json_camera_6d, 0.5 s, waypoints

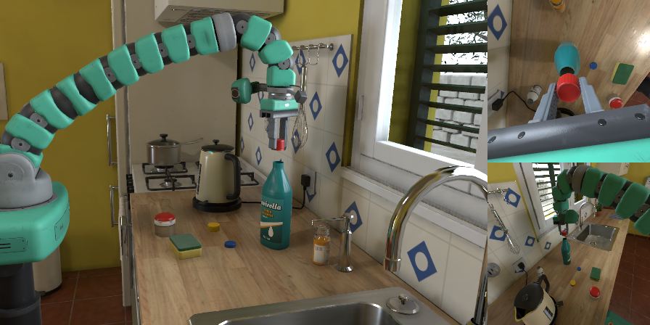R 93 -52 1162, -3 98 22, -67 14 -73, 34. Camera 496, 3 -98 -22
{"arm": {"position": [0.093, -0.052, 1.162], "rotation": [0.739, 0.165, -0.653, -0.673, 0.141, -0.726], "gripper": 0.034}}

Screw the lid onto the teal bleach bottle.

{"arm": {"position": [0.096, -0.040, 1.165], "rotation": [0.739, 0.164, -0.653, -0.673, 0.141, -0.726], "gripper": 0.024}}
